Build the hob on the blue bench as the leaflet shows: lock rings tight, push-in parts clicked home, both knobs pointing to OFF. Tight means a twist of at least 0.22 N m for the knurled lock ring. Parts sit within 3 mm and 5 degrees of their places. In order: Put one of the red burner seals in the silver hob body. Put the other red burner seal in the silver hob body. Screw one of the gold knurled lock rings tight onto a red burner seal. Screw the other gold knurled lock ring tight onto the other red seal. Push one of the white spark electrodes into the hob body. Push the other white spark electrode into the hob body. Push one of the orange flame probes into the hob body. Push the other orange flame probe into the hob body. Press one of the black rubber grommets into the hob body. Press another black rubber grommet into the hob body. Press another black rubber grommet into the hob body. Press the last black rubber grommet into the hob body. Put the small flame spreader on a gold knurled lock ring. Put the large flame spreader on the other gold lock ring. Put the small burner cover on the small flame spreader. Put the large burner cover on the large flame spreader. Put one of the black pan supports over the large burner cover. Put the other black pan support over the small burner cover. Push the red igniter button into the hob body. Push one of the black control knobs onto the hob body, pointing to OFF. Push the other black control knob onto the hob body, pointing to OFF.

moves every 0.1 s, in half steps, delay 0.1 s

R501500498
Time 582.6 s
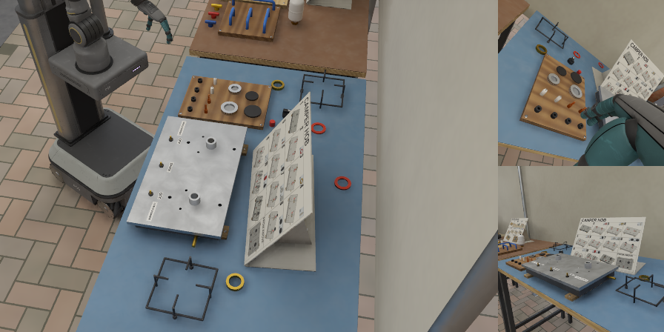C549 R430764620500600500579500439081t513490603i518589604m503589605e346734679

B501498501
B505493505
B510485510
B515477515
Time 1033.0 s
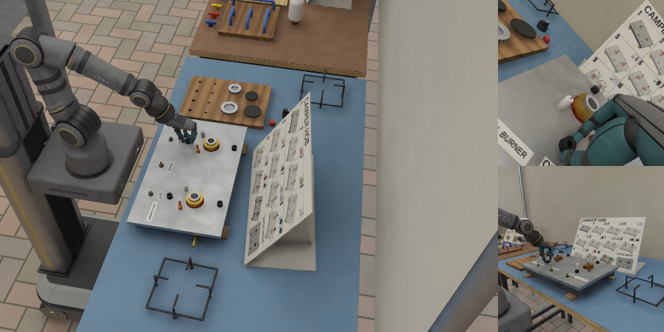C549 R459794526504600501598497483006t513525605i513550606m506538555e359718537

Rt500497500i500503500
Rt500495500i500507500m500500502
Rt500497500m500499503
hold
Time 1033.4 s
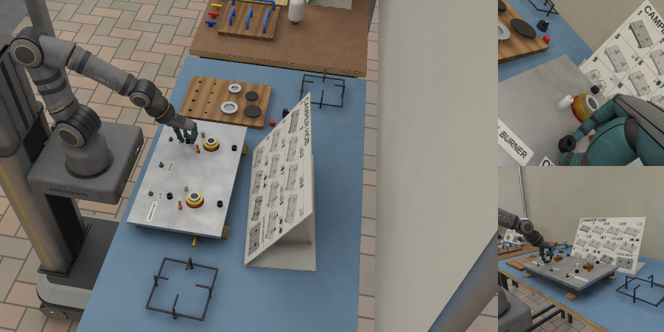C549 R459794526504600501598497483014t513520604i513556606m506537557e359718537

Rm499500505
Rm499500504
R502500501500500503500m500500504
R502500504498502506500
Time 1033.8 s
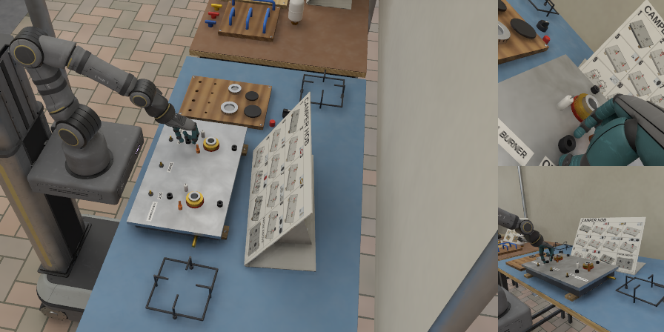C549 R459794526504600501599497483015t513520604i513558606m505537561e359718537

R502500504499502507500m500500501
R502500504
hold
hold
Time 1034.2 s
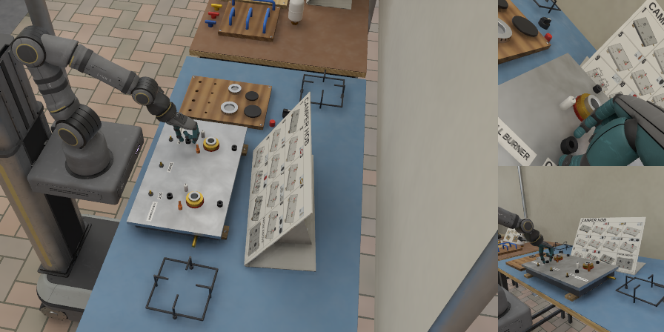C549 R459794527500600501598500482015t513520604i513558606m505537562e360717538

hold
Rt500502500i500498500
R503500500t500506499i500494499m500500499
Rt500505500i500495500m500500501
Rt500504500i500495500m500500501
Rt500503500i500496500m500500501
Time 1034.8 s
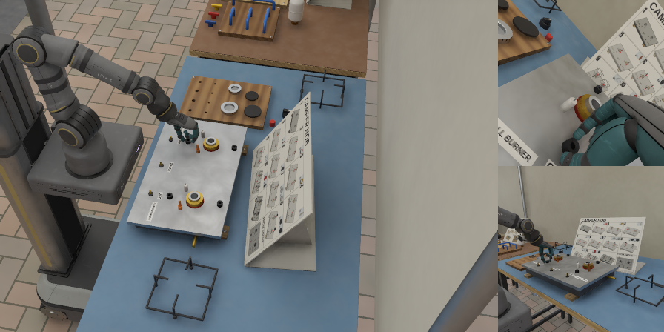C549 R459794527500600501598500482008t513524604i513553605m505536562e361717538

Rt499503500i500495500
Rt500501499i500497499
Rt500508498i501492497m500500498
Rt501514496i502487495m500500497
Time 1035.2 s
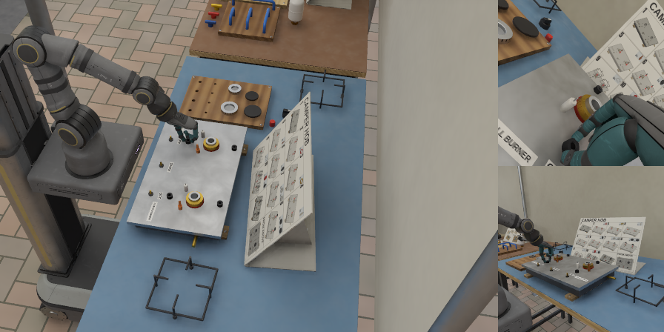C549 R459794527500600501598500482006t513525604i513551606m505536563e361717538

Rt502516495i503485494
Rm500500497
Rt501515495m500500497
hold
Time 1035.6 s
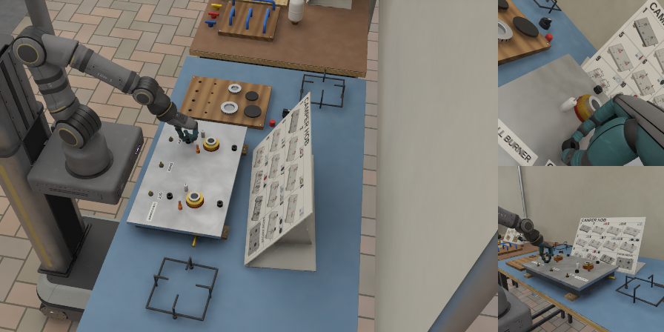C549 R459794527500600501598500482004t513527604i515550605m505537559e361717538

Ri501485494m500500497
hold
hold
R503502500t502515495m500500498
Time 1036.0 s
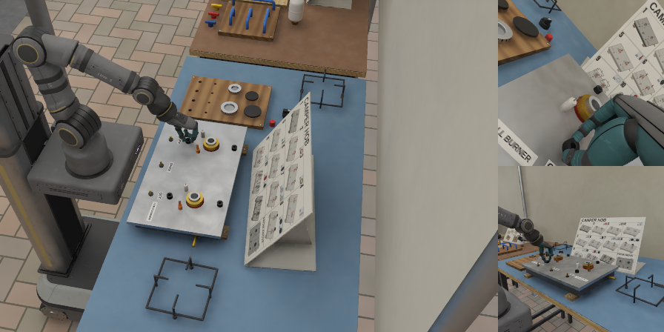C549 R459794527500600501598500482004t513527604i513550605m505537556e361717538

R503504500
R501508498
R501510498m500501498
R501512498
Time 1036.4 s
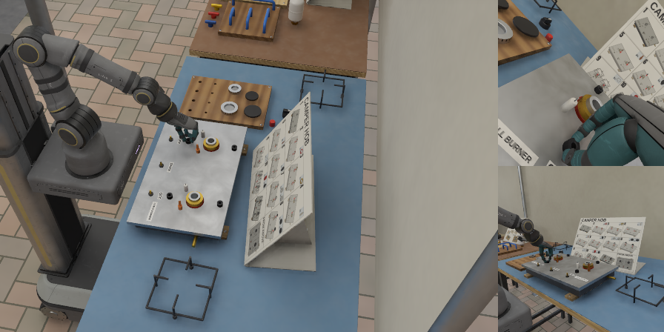C549 R459794527500600501598500482004t513527604i513550605m505537554e361717537

hold
hold
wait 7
R500504500
R500500500
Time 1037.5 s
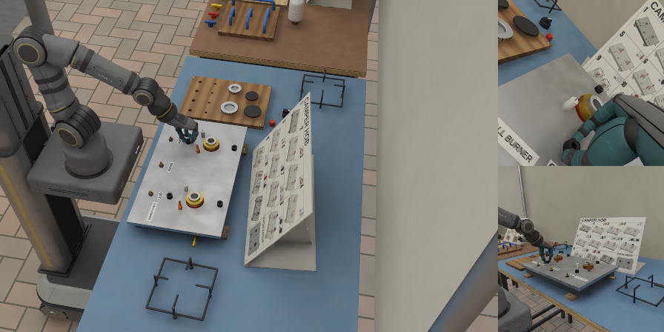C549 R459794527500600501598500482004t513527604i513549605m505538553e361717537

R501498498
R501494498
R501494498
R500494500
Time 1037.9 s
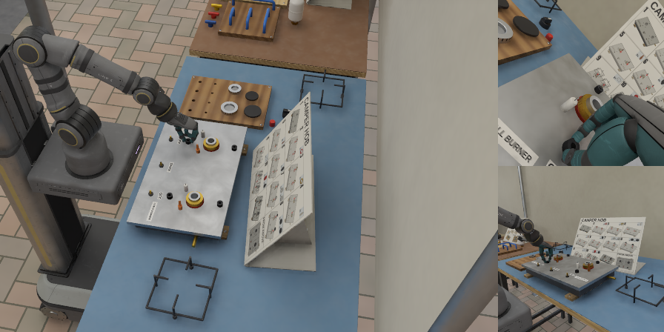C549 R459794527500600501598500482004t513527604i513550605m505538553e361717538

R500494500
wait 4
R501496498t501508498i501493498
R501498498t500501500i500499500
Rt500499500i500501500
Rt500499500i500501500
Rt500498500i500502500
Rt500498500i500503500
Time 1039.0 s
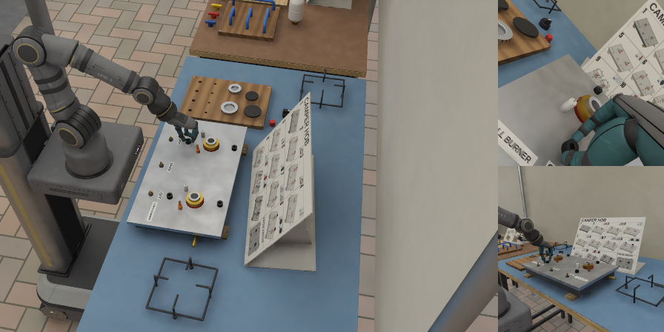C549 R459793527500600501598500482008t512524604i513552605m505538553e360717538

Rt500494500i500507500m500499503
Rt501495500m500498504
Rm500499506
Rt500499500m500500505
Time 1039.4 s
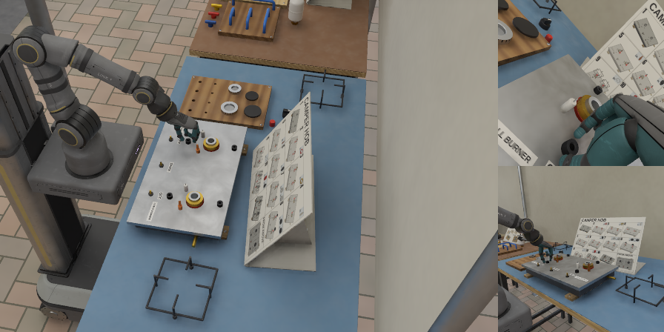C549 R459793527500600501598500482015t513519605i513559605m505536557e360717538

R501502498m500501505
Rm500501503
Rm500500502
hold
